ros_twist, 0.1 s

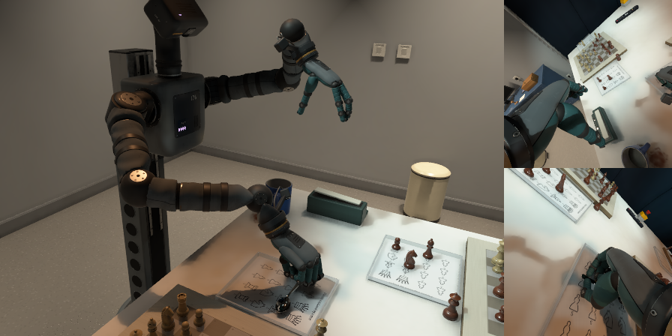R 582 -198 0, 2 0 -100, 100 -1 2, 0, tips 17 36 107, 19 55 108, 6 43 74, -10 40 66, -21 39 60. L 509 57 332, 0 0 -100, -100 0 0, 96, tips 15 12 123, 21 -106 124, 4 -106 125, -13 -107 122, -28 -104 102. Camera 816 -872 566, -45 81 -38, 87 49 2

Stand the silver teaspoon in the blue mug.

right_twist: {linear: {x: 0.005, y: 0.001, z: 0.013}, angular: {x: 0.00, y: 0.00, z: 0.00}}
right_gripper: {position: 0.000}
right_thumb: {thumb_x: 0.000, thumb_y: 0.002, thumb_z: -0.012}
right_index: {index_x: 0.000, index_y: 0.000, index_z: 0.000}
right_middle: {middle_x: 0.000, middle_y: 0.000, middle_z: 0.000}
right_ring: {ring_x: 0.000, ring_y: 0.000, ring_z: 0.000}
right_little: {little_x: 0.000, little_y: 0.000, little_z: 0.000}
left_twist: {linear: {x: 0.000, y: 0.000, z: 0.000}, angular: {x: 0.00, y: 0.00, z: 0.00}}
left_gripper: {position: 0.096}
left_thumb: {thumb_x: 0.000, thumb_y: 0.000, thumb_z: 0.000}
left_index: {index_x: 0.000, index_y: 0.000, index_z: 0.000}
left_middle: {middle_x: 0.000, middle_y: 0.000, middle_z: 0.000}
left_ring: {ring_x: 0.000, ring_y: 0.000, ring_z: 0.000}
left_little: {little_x: 0.000, little_y: 0.000, little_z: 0.000}
